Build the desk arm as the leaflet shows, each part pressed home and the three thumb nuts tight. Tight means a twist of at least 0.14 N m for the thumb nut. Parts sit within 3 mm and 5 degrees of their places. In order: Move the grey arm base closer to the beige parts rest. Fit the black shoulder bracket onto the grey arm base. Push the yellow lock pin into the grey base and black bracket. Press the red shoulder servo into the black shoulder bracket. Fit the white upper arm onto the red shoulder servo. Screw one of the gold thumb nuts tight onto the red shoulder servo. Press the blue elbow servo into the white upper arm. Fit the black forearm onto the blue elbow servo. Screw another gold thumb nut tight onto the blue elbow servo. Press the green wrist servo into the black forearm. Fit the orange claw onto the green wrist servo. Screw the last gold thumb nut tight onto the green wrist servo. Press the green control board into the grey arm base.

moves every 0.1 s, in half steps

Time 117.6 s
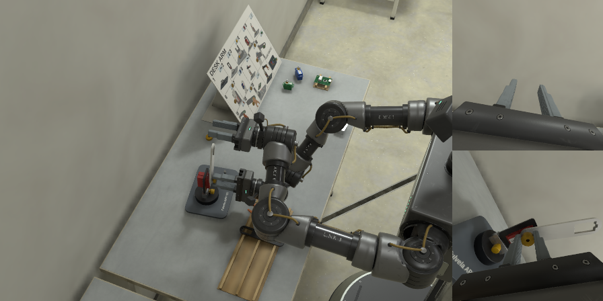C551 R476883529403496524508402517024e573834553 L478817529403496524522525594044e519818449

R500502500399496523500
R500504503396496523500
R500504503398496524500
R500504500399498523500
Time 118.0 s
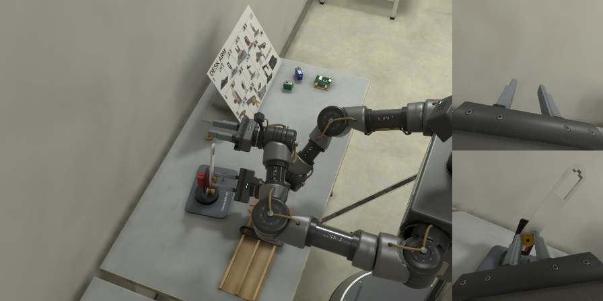C551 R476882529403496524523452585024e577845557 L478816529403496524522525594044e519818449

R500504500399498523500
R500504500399496523500
R499504502399496523500
R500504500399498523500
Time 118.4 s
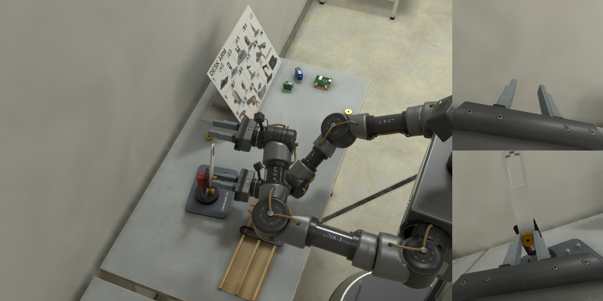C551 R476882529403496524522528593024e582857558 L478816529403496524522525594044e519818449

R500504500399498523500
R500504500396496523500
R500504500398498524500
R500504500398498524500
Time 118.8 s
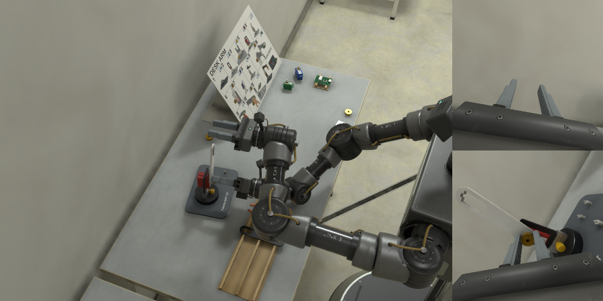C551 R476882529403496525509588547024e588869555 L478816529403496524522525594044e519818449

R498504499399496523500
R498504499399496523500
R498502499398498524500e520534475
R498502499398498524500
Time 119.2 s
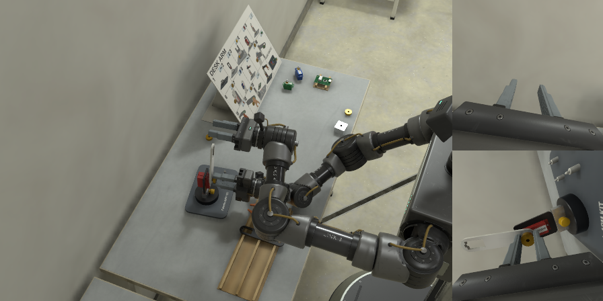C551 R476883529403497525491596474024e593877550 L478817529403496524522525594044e519818449

R498502499399496523500
R500502500398496524500
R500500500421498519500
R500500500461500509500
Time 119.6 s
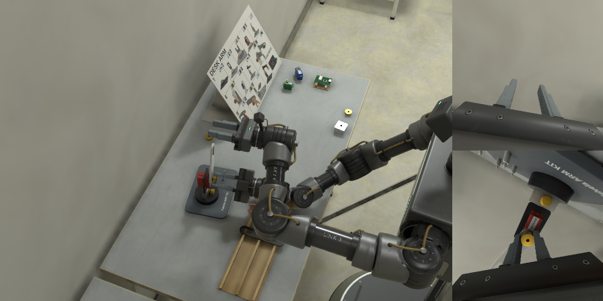C551 R476883529403498524479559422024e597884544 L478817529403496524522525594044e519818449

hold
hold
R500500500502500501510
hold
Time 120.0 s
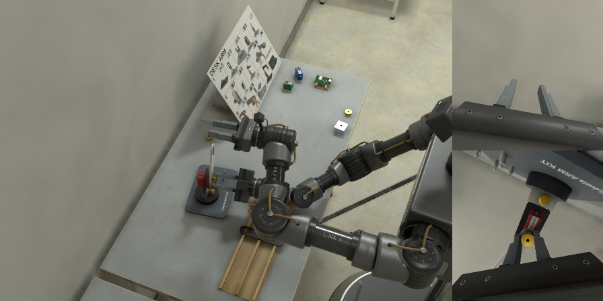C551 R476883529403497524479558421024e597884544 L478817529403496524522525594044e519818449

hold
hold
R500498500507500498500
R501498498541502491500e487484518
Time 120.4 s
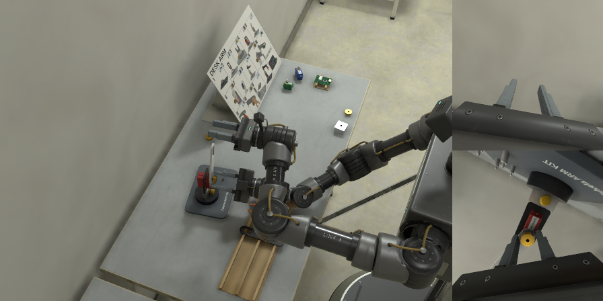C551 R476883529403498524480563425034e597884544 L478817529403496524522525594044e519818449

R501498498580502482500
R500500500598502478500
R500500500601502477500
R500500500598502478500
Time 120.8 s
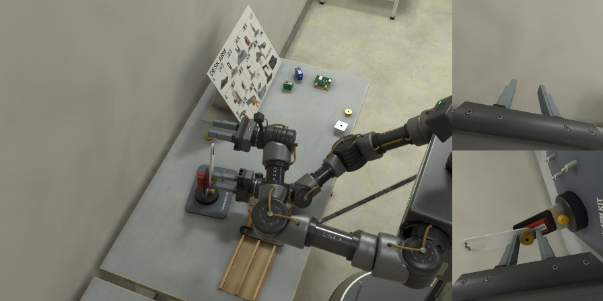C551 R476883528403497524494599488034e593878550 L478817529403496524522525594044e519818449

R500500500599504476500e477460525
R500500500601504477500
R500500500599504476500
R500500500599504476500
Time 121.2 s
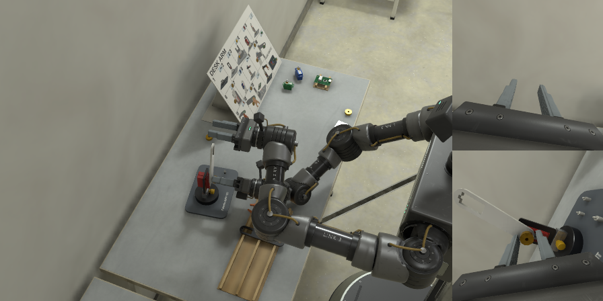C551 R476883529403497524512579560034e588870555 L478817529403496524522525594044e519818449

R501498498600502474500e474450518
R500500500599502476500
R500500500598502478500
R498500499599504476500
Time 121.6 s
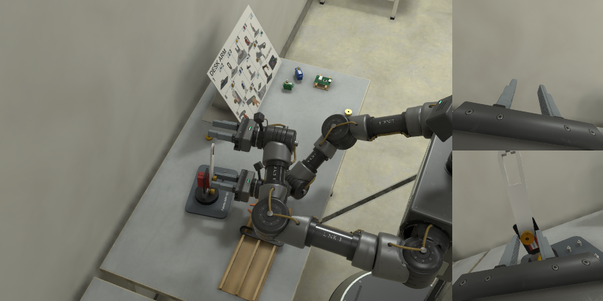C551 R476883529403497524523513596034e583859558 L478817529403496524522525594044e519818449

R498498499598504475500
R501500498600504474500
R501500498599502476500
R500500500599502476500
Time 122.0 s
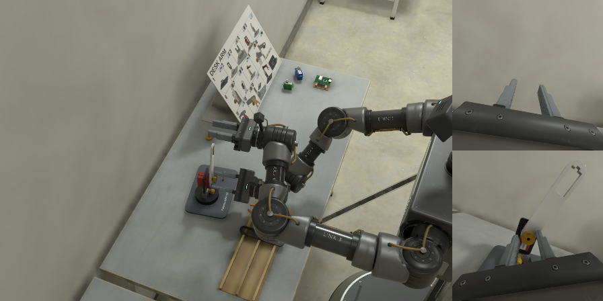C551 R476883529403497524521439577034e578847558 L478817529403496524522525594044e519818449

R500500500598504475500
R500500500600504474500
R501498498599502476500
R501500498597502476500
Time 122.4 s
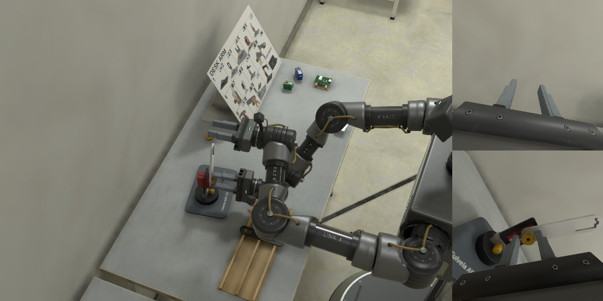C551 R476883529403497524506401512034e574836554 L478817529403496524522525594044e519818449

R500500500598504475500
R500500500599504476500
R500500500593504478466
R500500500555504486500
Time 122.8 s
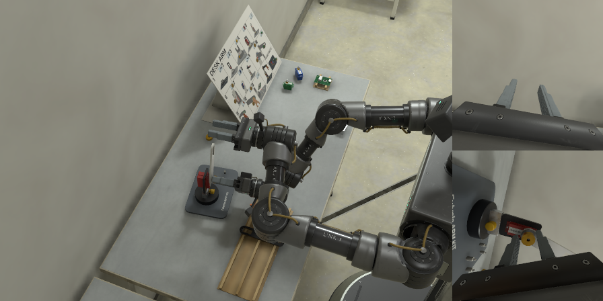C551 R476883529403496524489417445027e572828548 L478817529403496524522525594044e519818449

R500498500519502494500
hold
R500500500492500501500
R500500500456500510500
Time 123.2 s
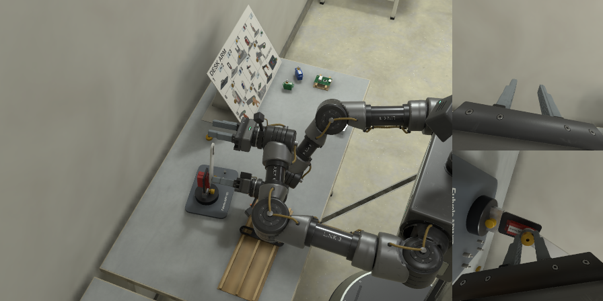C551 R476883529403497525489418444024e571827547 L478817529403496524522525594044e519818449

R501502498418498517500
R500502500402496522500e511530533
R500502500401496524500
R502502501398496524500
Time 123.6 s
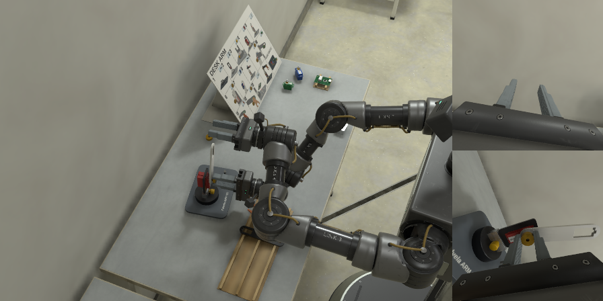C551 R476882529403497525507402517024e573833553 L478817529403496524522525594044e519818449

R500502500399496523500e516548526
R500502500396496523500
R500502500398496524500
R500504500399496523500
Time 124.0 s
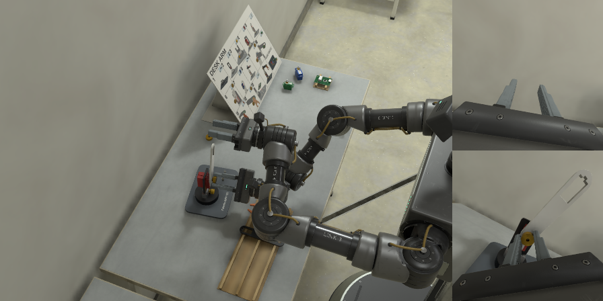C551 R476882529403497524522443579024e577844557 L478817529403496524522525594044e519818449

R500504500398496524500
R500504500398496524500
R500504500399496523500
R500504500399496523500
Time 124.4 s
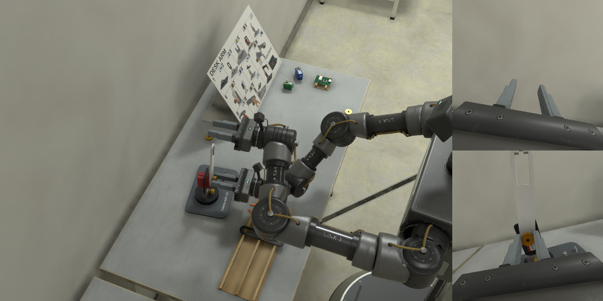C551 R476882529403497524523518596024e582856558 L478816529403496524522525594044e519818449

R498504499399498523500
R498504499398498524500
R498504499399496523500
R498502499399496523500
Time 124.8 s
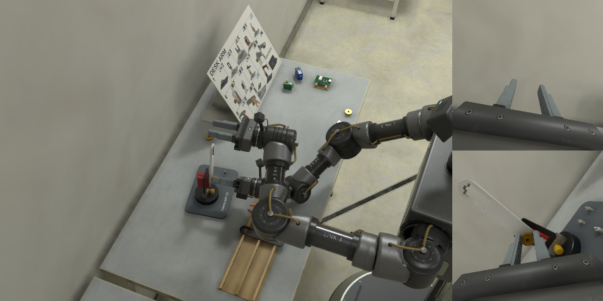C551 R476882529403497524511583555024e587868556 L478816529403496524522525594044e519818449

R498502499398496524500
R498502499400498526500e522536477
R498502499398498524500
R498502499398496524500
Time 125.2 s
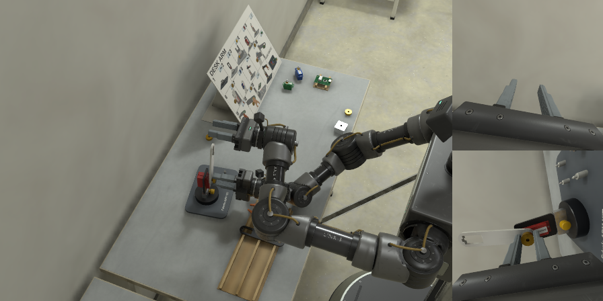C551 R476883529403497524493598483024e592876551 L478816529403496524522525594044e519818449

R500502500400496526500
R500500500398498524500
R498500499407498522500e517522470
R500500500442498515500
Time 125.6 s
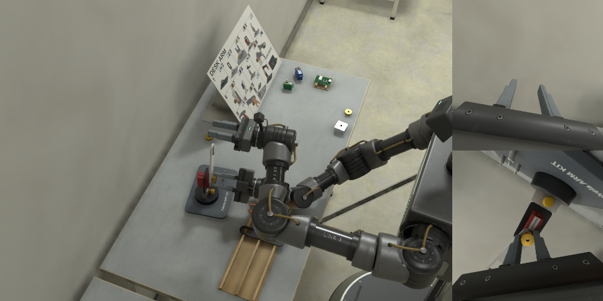C551 R476883529403497524479561424024e597883545 L478816529403496524522525594044e519818449

hold
R500500500496500502500
hold
hold
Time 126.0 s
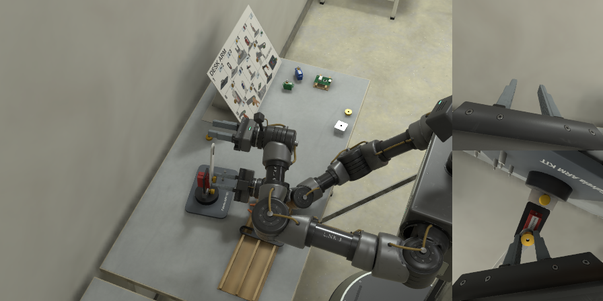C551 R476883529403497524479558421024e597884544 L478817529403496524522525594044e519818449

R500500500503500500510
hold
R500500500500502500500
hold
